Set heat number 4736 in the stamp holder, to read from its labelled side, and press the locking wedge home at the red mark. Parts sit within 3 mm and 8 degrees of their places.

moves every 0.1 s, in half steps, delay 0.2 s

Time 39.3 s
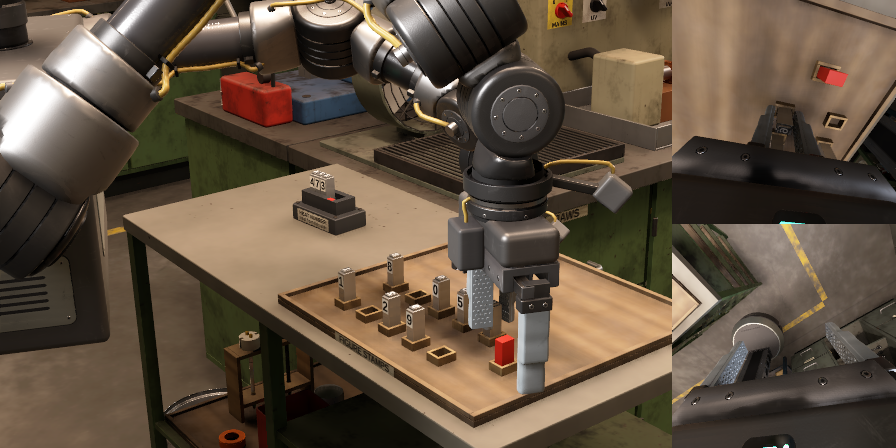C520 R531607454500600500521500402110e491507495 L545654567500600500417500444020e496563598

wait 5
L498500501
hold
hold
hold
L500488500
L500470500
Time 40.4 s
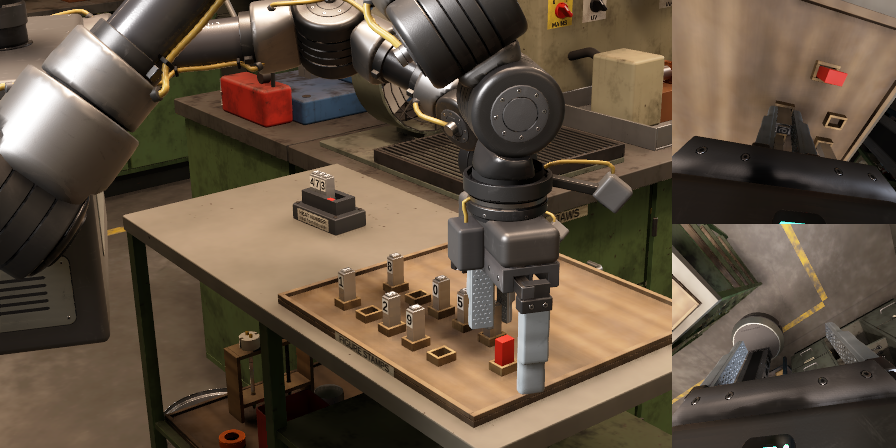C520 R531607454500600500521500402110e491507495 L545654567500600500417500444020e496563598

L499440503
L493418511
L483416531500498500500
L470430556e478438568
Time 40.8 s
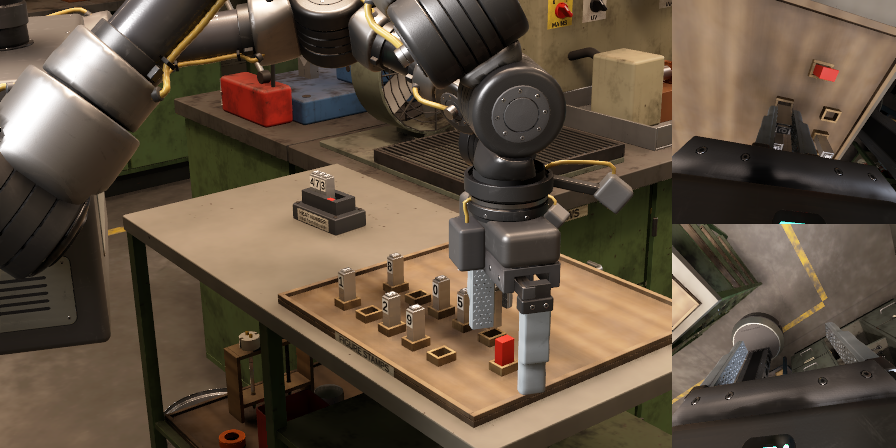C520 R531607454500600500521500402110e491507495 L545645568500600500417500444020e495556600

L457456588
L451478607501498502500
L451494613
L454498612500498500500
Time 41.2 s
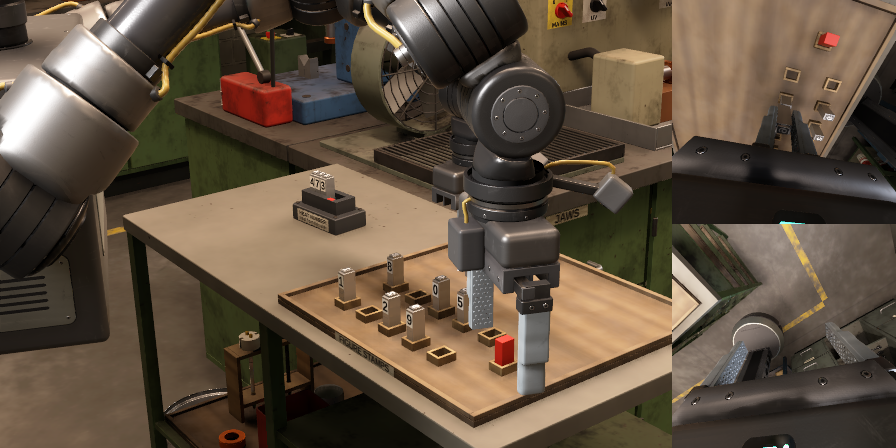C520 R531607454500600500521500402110e491507495 L537635582501600500418500443020e490547617

L456500611500498500500
L454500610e449492595
L453498614501496502500e443490590
L451496615e438492587
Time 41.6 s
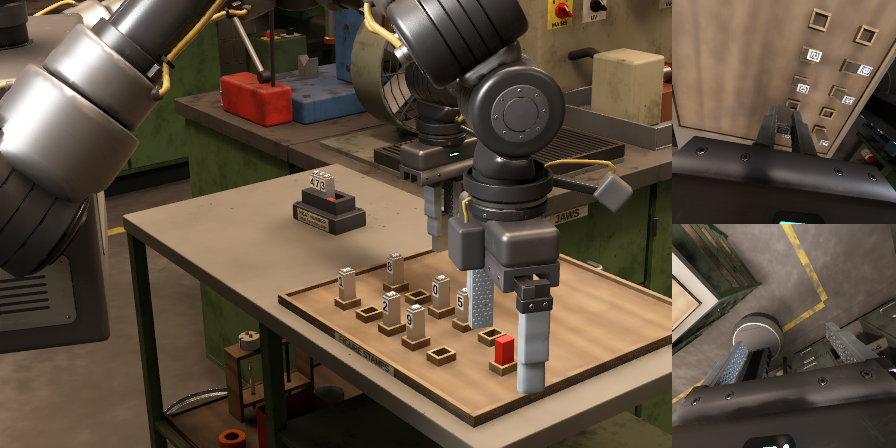C520 R531607454500600500521500402110e491507495 L529635604501600500419500442020e481546638

L449498614e436496582
L445502608500498500500e431500579
L444500607500496500500e429500574
L442498607e426504570
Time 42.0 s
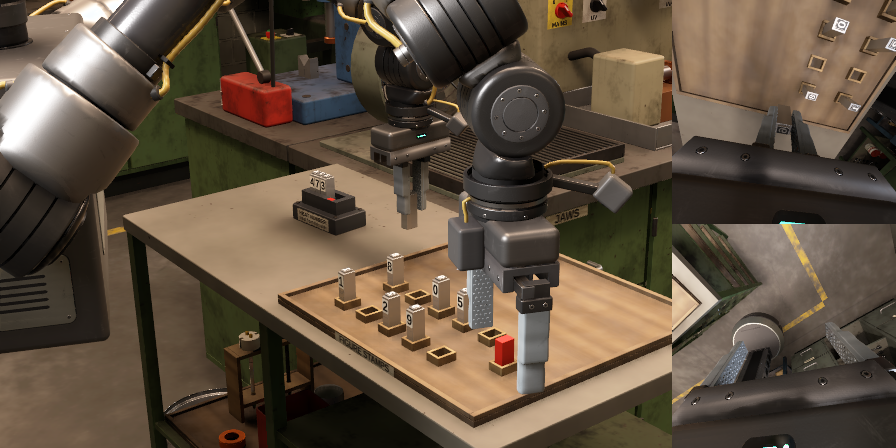C520 R531607454500600500521500402110e491507495 L519635626500600500420500440020e468545655

L447496608e427504561
L450498611500498500500e429506555
L454500612e433506547
L455500614502496499500e436506542
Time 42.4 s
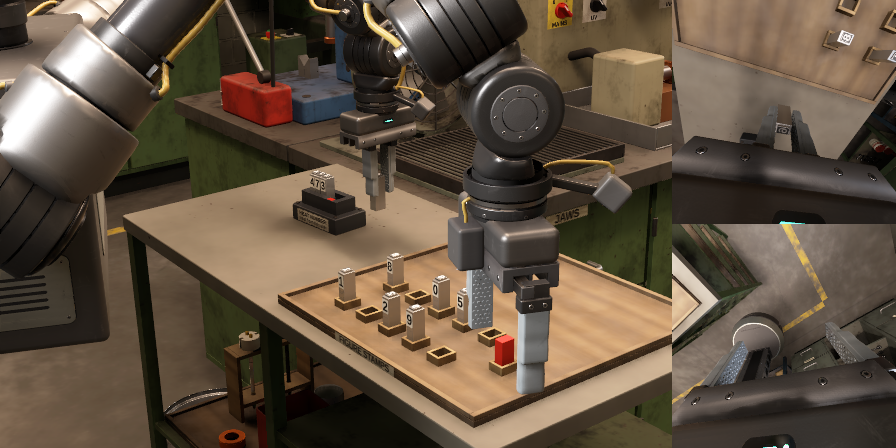C520 R531607454500600500521500402110e491507495 L508635648500600499421500439020e454546668

L458500609
L460500597
L465502585501498502500
L468504576
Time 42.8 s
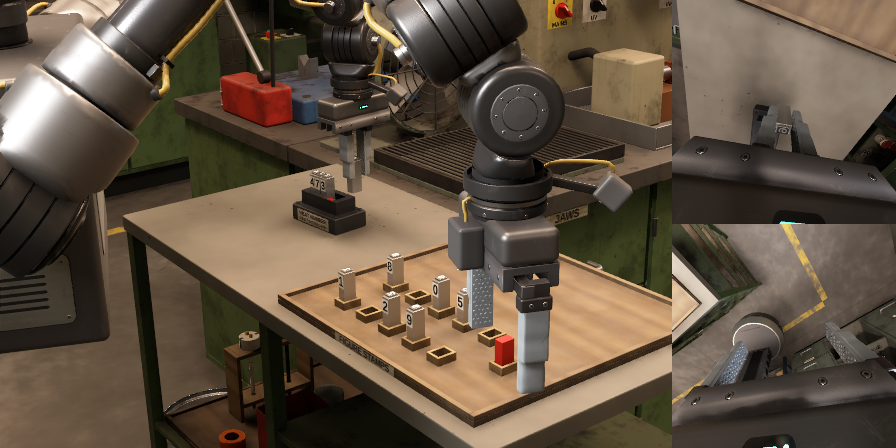C520 R531607454500600500521500402110e491507495 L500635669501600500422500438020e442548675

L474510561500498500500
L479516547502498499500
L487522530
L492522515
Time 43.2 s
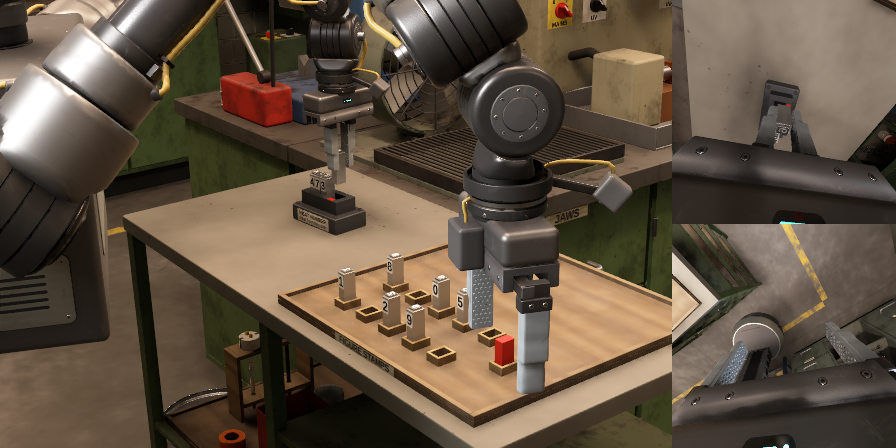C520 R531607454500600500521500402110e491507495 L494637682500600500423500437020e436551678

L496520506
L498514501
hold
hold
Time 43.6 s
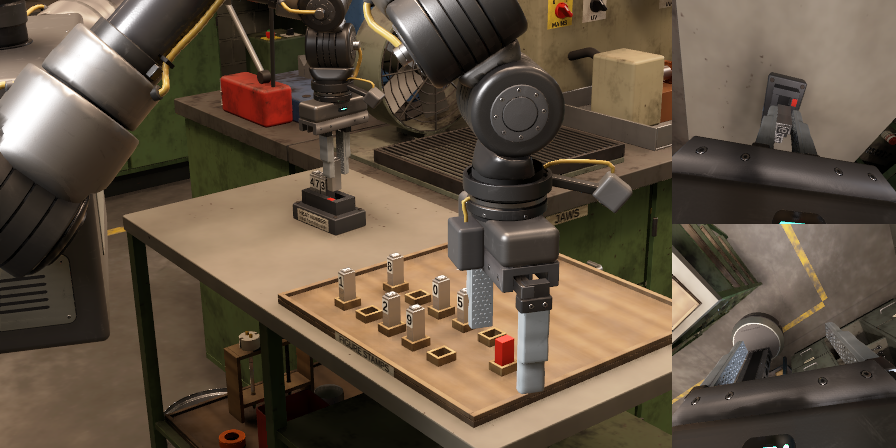C520 R531607454500600500521500402110e491507495 L493641684500600500423500436020e436553679

hold
hold
L500500500
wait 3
L497504499
L498510501
L496514501
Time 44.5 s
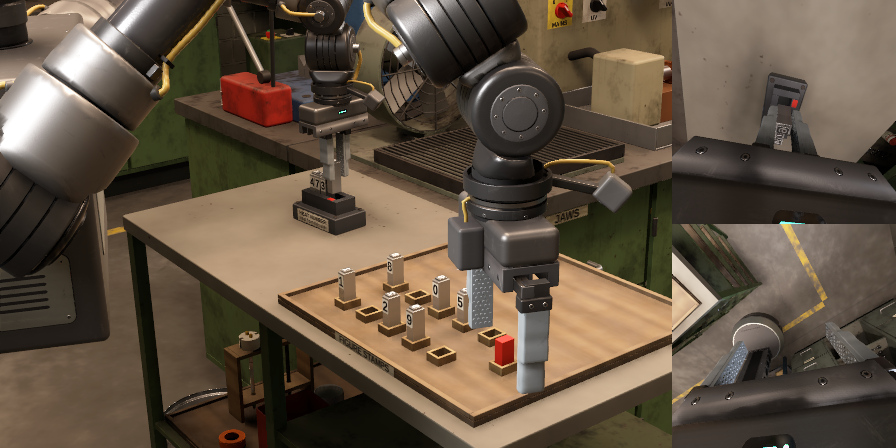C520 R531607454500600500521500402110e491507495 L493642684500600500423500436020e436553679

L498516501
L498520501
L497522503498498501500
L497522503
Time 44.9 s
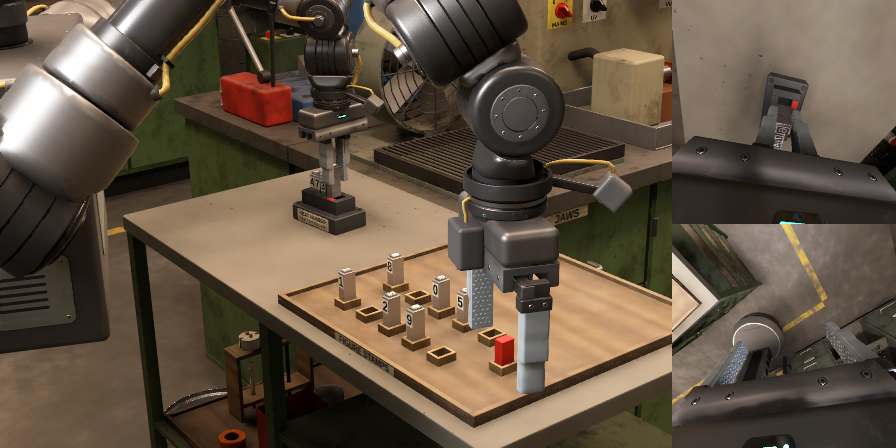C520 R531607454500600500521500402110e491507495 L493645684500600500423501436020e436555680

L497518503
L496512501
L496508501
hold
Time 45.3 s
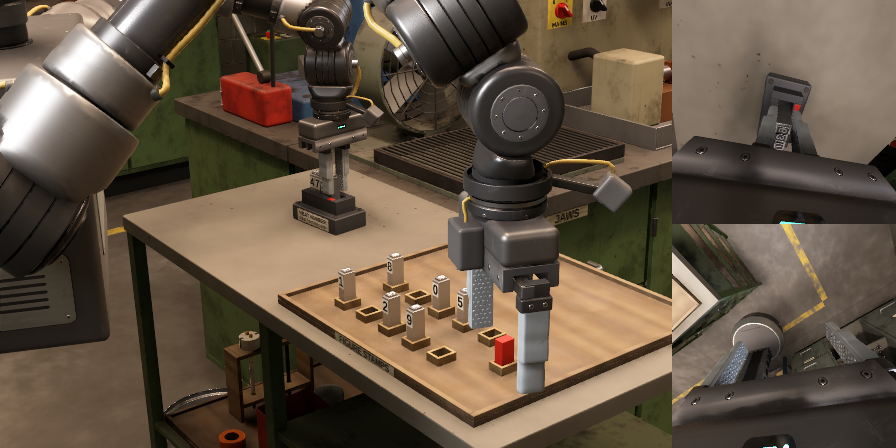C520 R531607454500600500521500402110e491507495 L492649685500600499423500436020e436557680

hold
hold
L498504501500500500516
hold
hold
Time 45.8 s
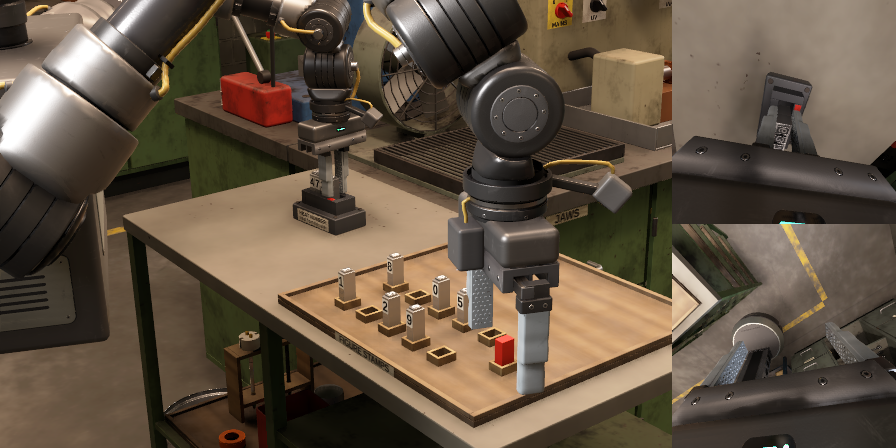C520 R531607454500600500521500402110e491507495 L492649685500600500423500436020e436557680

hold
hold
hold
hold
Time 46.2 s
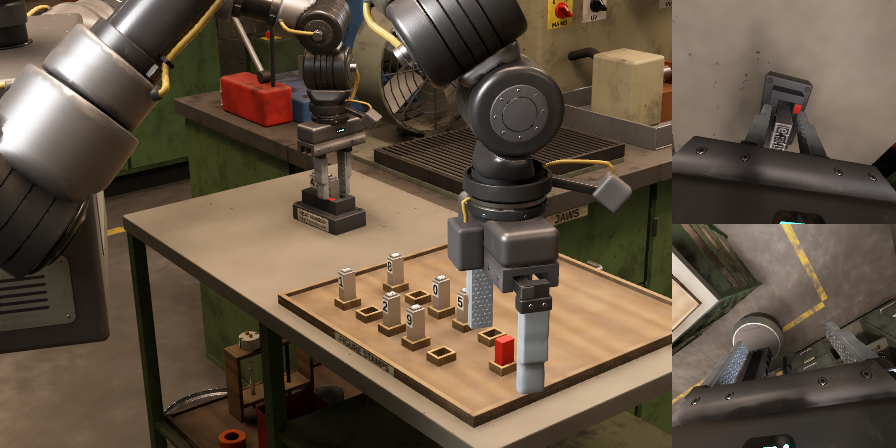C520 R531607454500600500521500402110e491507495 L492650685501600500423500436036e435557680

hold
hold
L502500499
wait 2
L500498500
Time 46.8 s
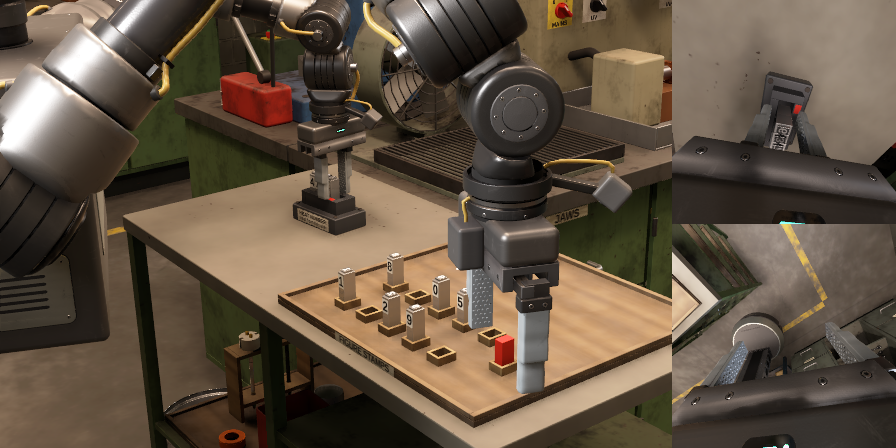C520 R531607454500600500521500402110e491507495 L492650685501600500423500436036e436557680

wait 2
L498486501
L498470501
L501450496
L504438486
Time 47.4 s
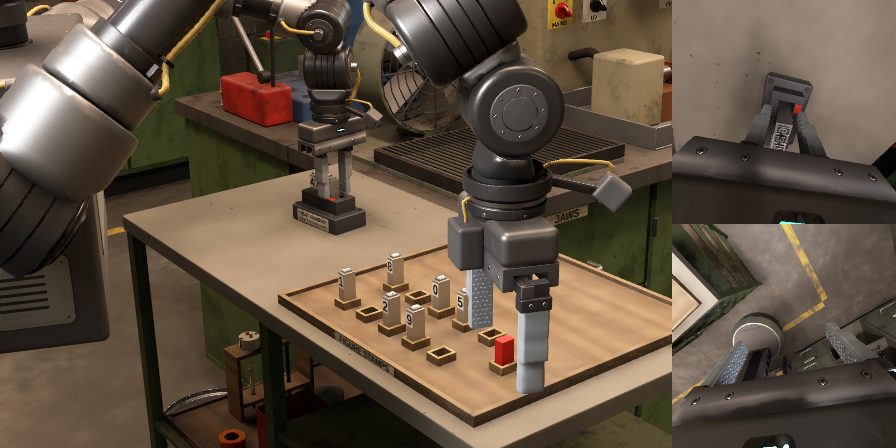C520 R531607454500600500521500402110e491507495 L492648685501600500423500436036e435556680

L514442460
L524456431501502502500
L533476407
L538490397
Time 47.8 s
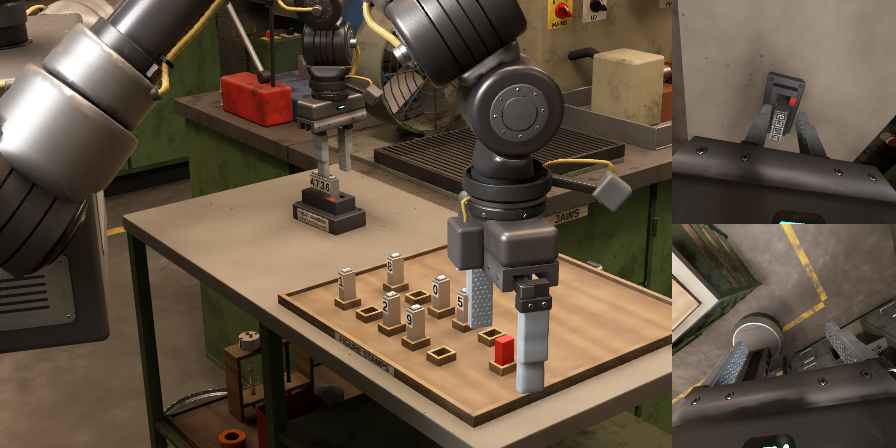C520 R531607454500600500521500402110e491507495 L494637681501600500423501436036e436551679

L542500391498502501500
L546502388
L545504386e567490459
L544504385500502500500e571488452
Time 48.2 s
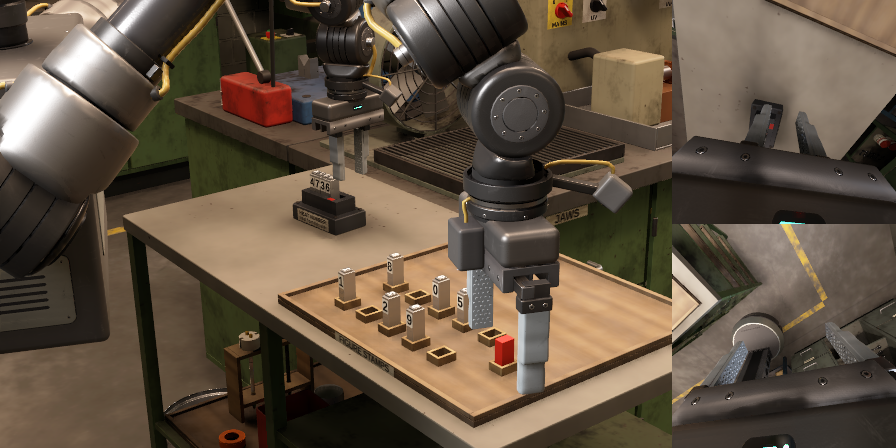C520 R531607454500600500521500402110e491507495 L501635660500600500422500437036e447550673

L545504386500504500500
L547504386
L546504388e572496437
L542502391498502501500e567480428
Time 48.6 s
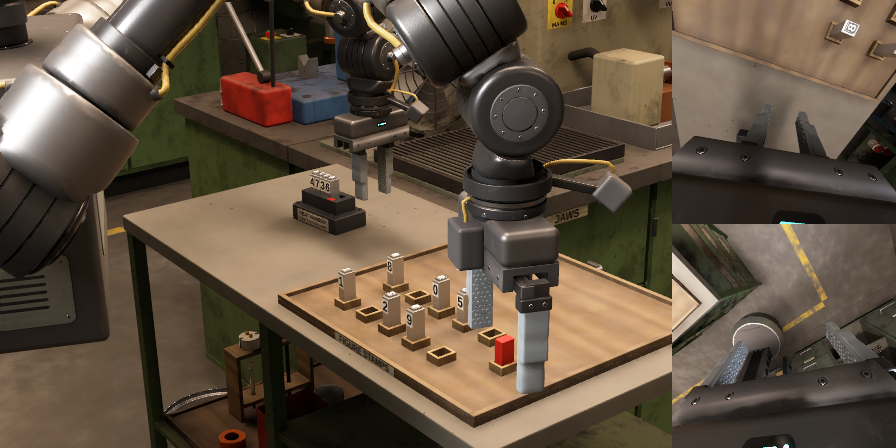C520 R531607454500600500521500402110e491507495 L510636638500600500421500438036e461548663

L542500391e565478422
L542498391499502498500e563490421
L543498385499502498500e560500419
L541500386e556502414
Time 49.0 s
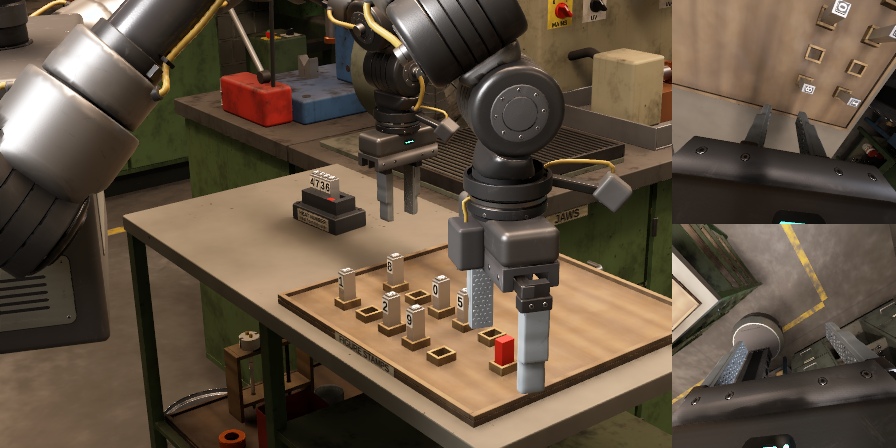C520 R531607454500600500521500402110e491507495 L519637617499600500421499439036e474545648

L541498386500504500500
L544496389
L546498390
L546502390
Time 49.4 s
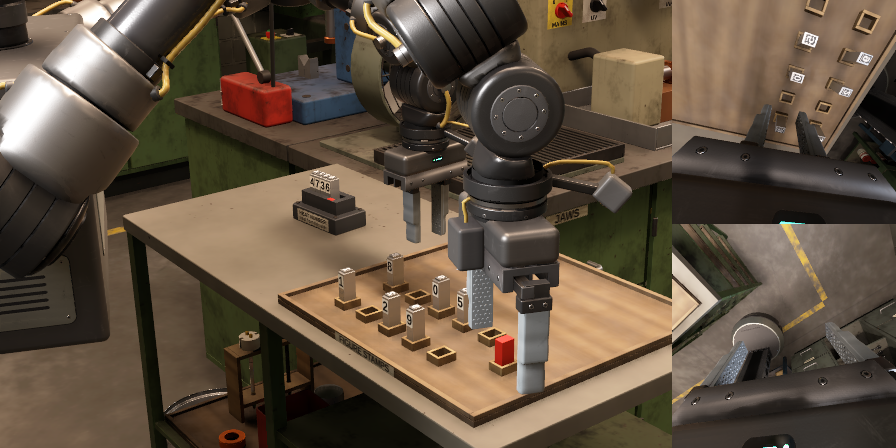C520 R531607454500600500521500402110e491507495 L527636594500600500420500441036e485546629

L544504391499502498500
L542502390499504498500e528510386
L538504397e520508386
L536504404500502500500
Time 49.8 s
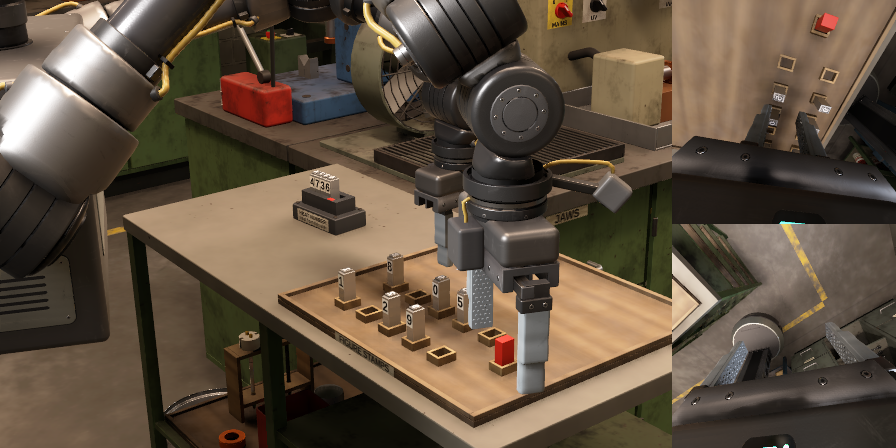C520 R531607454500600500521500402110e491507495 L536637573500600500419500441036e492549608

L533504415500502500500
L530506425
L523514442499502498500
L515524457
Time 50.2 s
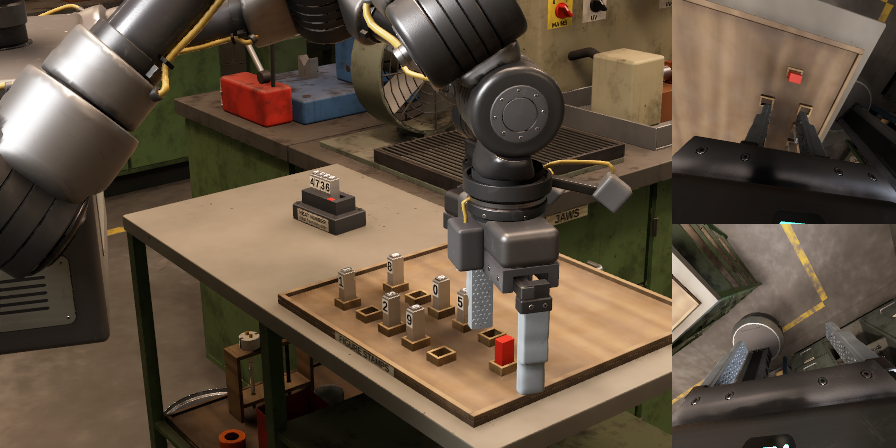C520 R531607454500600500521500402110e491507495 L543637554499600500418500443036e494552586

L511530475
L507530489
L504524499
L501514504
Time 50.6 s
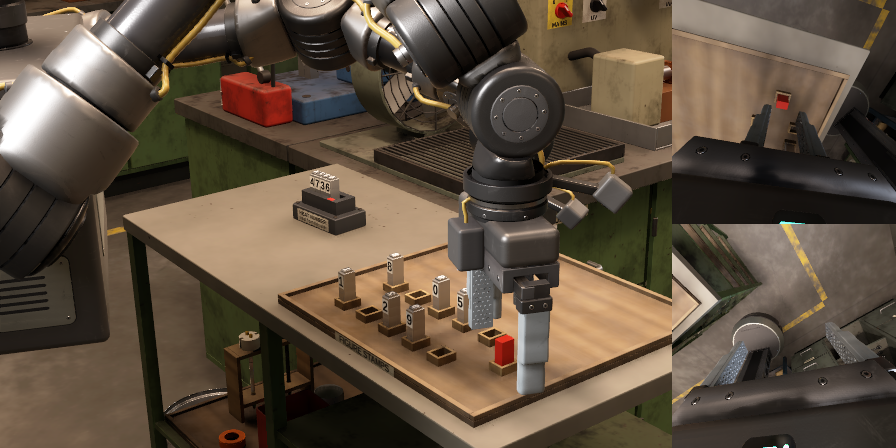C520 R531607454500600500521500402110e491507495 L546642546500600500418500443036e494558577

hold
hold
hold
hold
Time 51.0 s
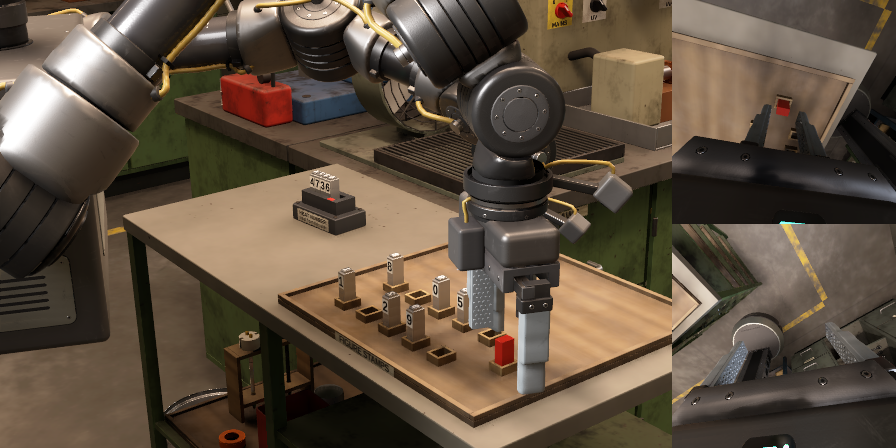C520 R531607454500600500521500402110e491507495 L546645547500600500418500443036e494559578

hold
L496516501
L495530504
L495542504
L499538503
L500530500
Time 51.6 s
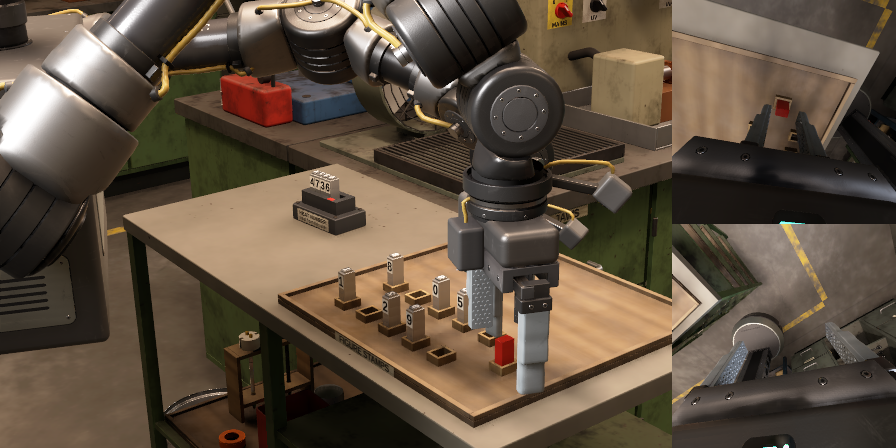C520 R531607454500600500521500402110e491507495 L546648547500600500418500443036e495562579

L500518500
L499508503
hold
hold
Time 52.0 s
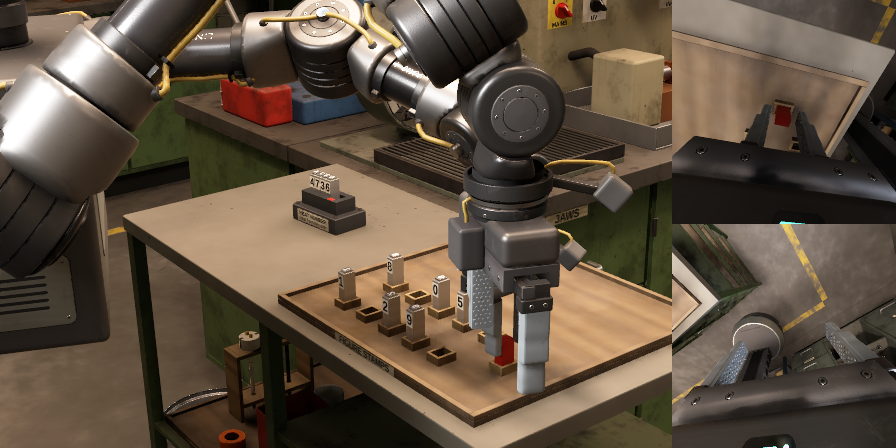C520 R531607454500600500521500402110e491507495 L546654547500600500418500443036e495565579

L500500500500500500465
hold
L499500498
hold
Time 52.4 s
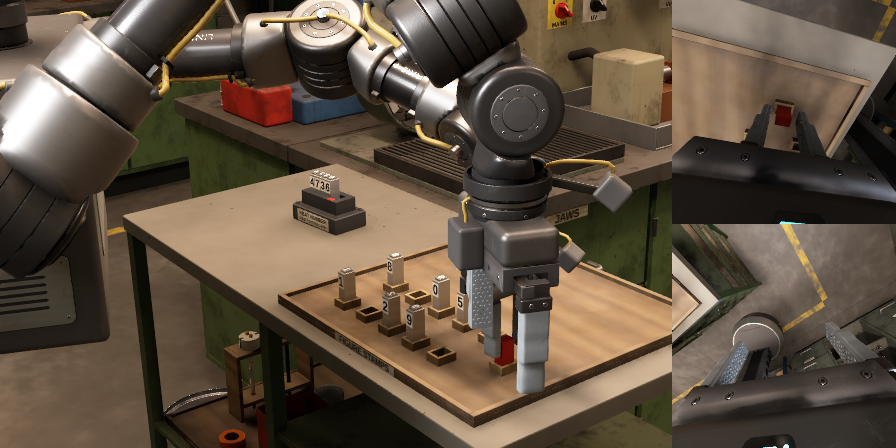C520 R531607454500600500521500402110e491507495 L546654548500600500418500443028e495565579

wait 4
L498500501
hold
hold
hold
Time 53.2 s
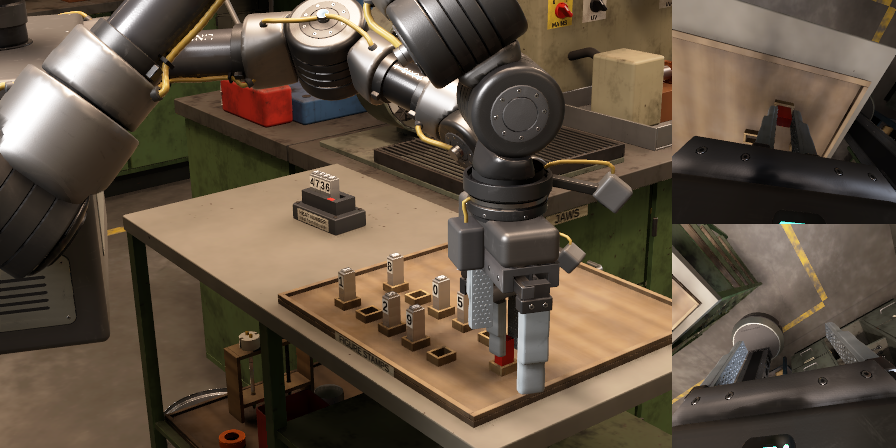C520 R531607454500600500521500402110e491507495 L546654547500600500418500443020e495565579

L500486500
L500470500
L500440506
L495420518
L488416542e494430552
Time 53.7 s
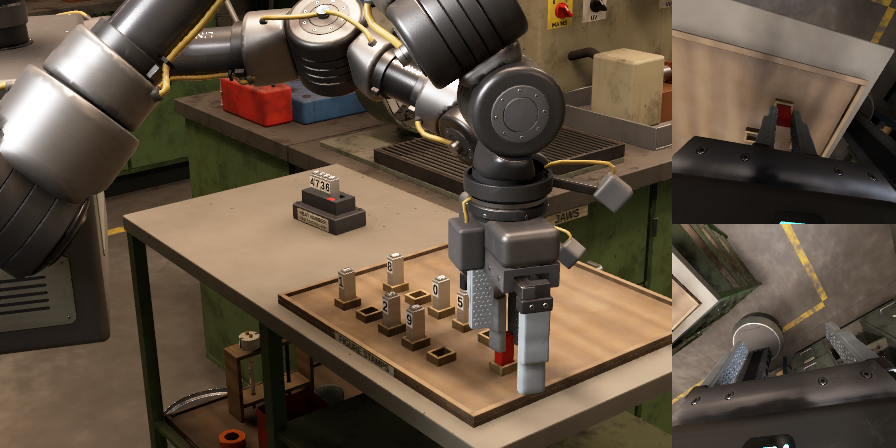C520 R531607454500600500521500402110e491507495 L546651547500600500418500443020e495561580

L477432564e493434580
L467458593502498499500
L460482610503498497500
L454498618503498497500
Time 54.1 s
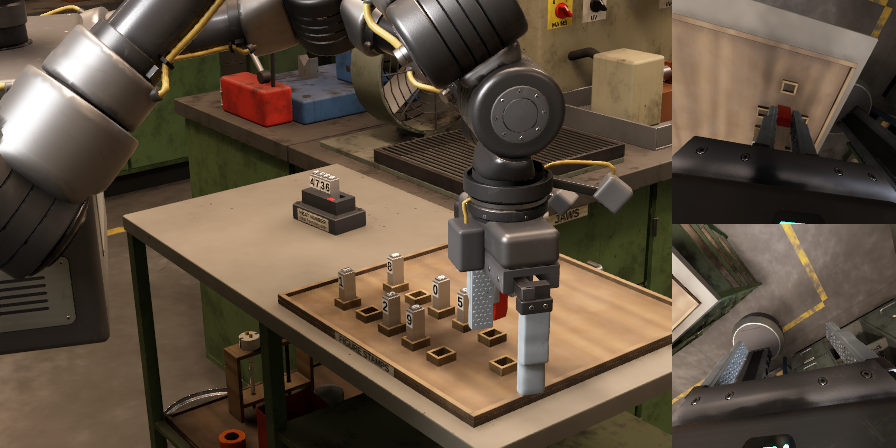C520 R531607454500600500521500402110e491507495 L543636556501600500418501443020e494549595

L452504617503498497500
L452502612e466486614
L454498612503498497500e461484605
L456496611503498497500e455486601
